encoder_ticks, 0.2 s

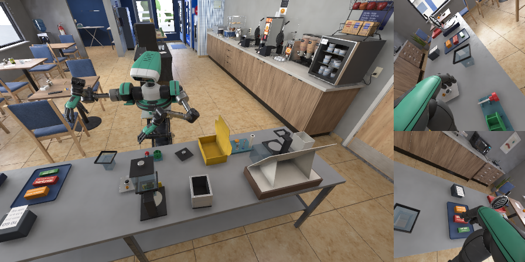R joints 89 85 -40 113 -104 103 -136, 428 -425 373, 0 0 -100, 91 -42 0, 96, tips 15 -12 123, 21 106 124, 4 106 125, -13 107 122, -28 104 102. L joints 73 26 -45 94 78 -87 -18, 518 16 216, 0 0 -100, -29 96 0, 96, tips 15 24 116, 21 -118 117, 4 -119 118, -13 -119 114, -28 -116 94. Torso joints 229. Base. Camera 1422 251 963, -78 8 -61, 11 99 -1
3057,3020,1598,3333,865,3223,499,96,15,-12,123,21,106,124,4,106,125,-13,107,122,-28,104,102,2876,2339,1533,3118,2937,1058,1847,96,15,24,116,21,-118,117,4,-119,118,-13,-119,114,-28,-116,94,229,0,0,2048

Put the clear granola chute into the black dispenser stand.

3057,3019,1599,3335,865,3225,501,96,15,-12,123,21,106,124,4,106,125,-13,107,122,-28,104,102,2875,2342,1534,3121,2938,1058,1848,96,15,24,116,21,-118,117,4,-119,118,-13,-119,114,-28,-116,94,229,0,-38,1971
